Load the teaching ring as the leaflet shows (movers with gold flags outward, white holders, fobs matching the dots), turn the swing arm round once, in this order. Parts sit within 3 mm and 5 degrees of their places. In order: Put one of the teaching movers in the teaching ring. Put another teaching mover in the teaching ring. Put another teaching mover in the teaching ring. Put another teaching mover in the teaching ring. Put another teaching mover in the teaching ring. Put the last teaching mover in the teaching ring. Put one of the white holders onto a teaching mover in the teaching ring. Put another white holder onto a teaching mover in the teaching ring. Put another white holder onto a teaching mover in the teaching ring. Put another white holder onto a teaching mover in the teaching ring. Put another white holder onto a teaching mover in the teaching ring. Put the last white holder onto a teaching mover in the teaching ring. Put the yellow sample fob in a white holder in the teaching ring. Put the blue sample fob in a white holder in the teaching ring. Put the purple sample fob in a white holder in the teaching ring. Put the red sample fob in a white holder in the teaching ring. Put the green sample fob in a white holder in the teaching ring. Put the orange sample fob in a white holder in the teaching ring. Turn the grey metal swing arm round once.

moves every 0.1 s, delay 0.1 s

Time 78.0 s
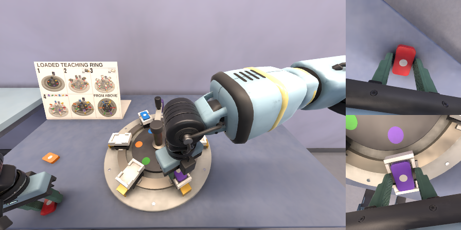C541 R504594288500600500587500550046e578520292 L405612270500600500408500460031e353544213 E500541

R500499500 L501499500
R503491502 L505491501500498500500
R508484506 L512482503500497500500
R518485515500501500500 L525479508499494500500
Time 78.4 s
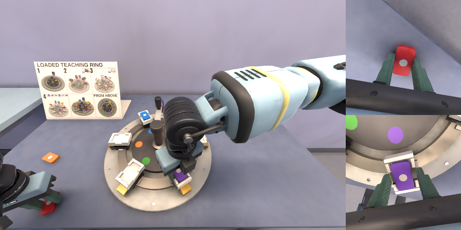C541 R504591289500600500587500550046e581518291 L407609270500600500409500458031e354545215 E500541

R529489525500501500510 L538479512499490500500
R537492532500501500500 L547477515499488500500
R540494534500502500500 L552475514500487500500e519503568
R541496534 L554474513500486500500
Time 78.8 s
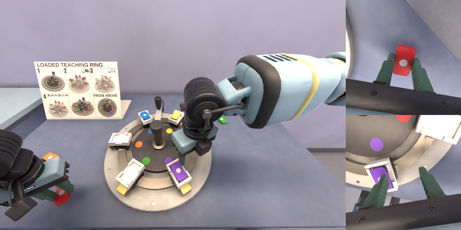C541 R518586300500600500587500549056e595519287 L424599275500600499417500445031e358548241 E500541

R542497534500501499500 L554475513500485500500
R542499535500502499500e524504488 L555480514500485499500
R541502535500502500500e521505489 L556486515501485499500
R540503535e518508491 L557492515501485500500
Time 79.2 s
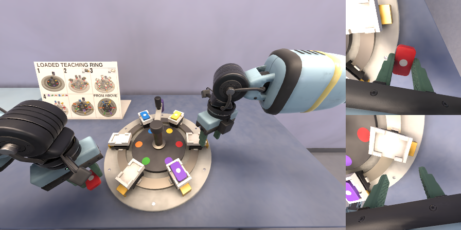C541 R536585315500600500589500546056e606522282 L448589282500600500431500428031e376546269 E500541

R541505535501502500500e514508493 L558496516500485500500
R541507535 L559498516500485499500
R540508534500502500500 L559498516500485499500e555494532
R540510534 L558499515501485499500
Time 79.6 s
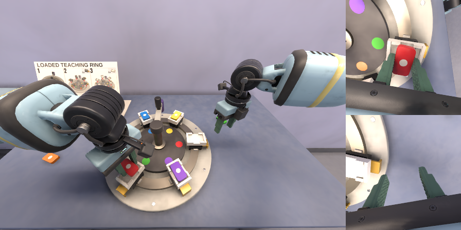C541 R554588331500600500590501544056e612527279 L474588289500600499449499414031e400544288 E500541

R540511534501501499500 L558499516501484499500
R536513531501501499500 L559500516500484499500
R531513527501502500500 L559500516500485499500
R523512520 L558500516501485499500
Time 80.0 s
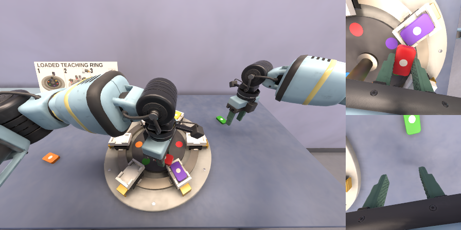C541 R569592343500600499590500543056e612530280 L496587295500600499468499405031e419543295 E500541

R515509514 L557501516501485499500
R507504507 L553502515501486500500
R502501502 L547502514501488500500
L536503511501491499500
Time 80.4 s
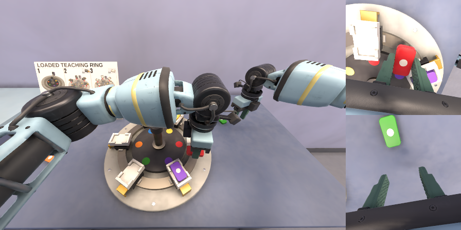C541 R577596350500600500591500542056e611533281 L523588302499600499493499400031e450541295 E500541

R500500500 L524503508501493499500
L512502505
L503501502500499499500
hold
